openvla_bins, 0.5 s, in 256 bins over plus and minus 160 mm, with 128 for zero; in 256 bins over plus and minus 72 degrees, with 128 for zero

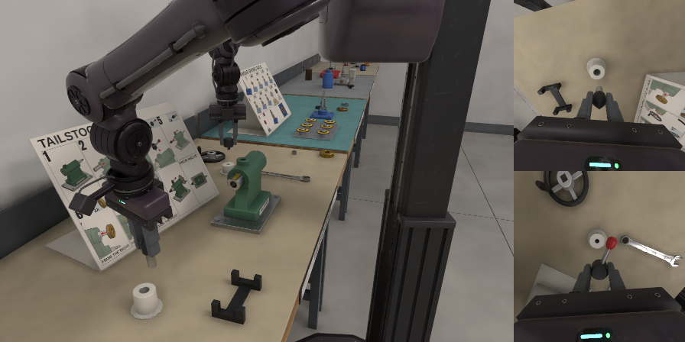R -90 -96 1202, 0 92 38, 100 -4 9, 30. L -189 127 655, 2 85 53, -80 -31 51, 23. Base. Camera 494, 0 -92 -38

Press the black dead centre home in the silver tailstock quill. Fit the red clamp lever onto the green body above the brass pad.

144 109 39 128 130 128 1 150 111 161 164 138 129 0 128 128 128
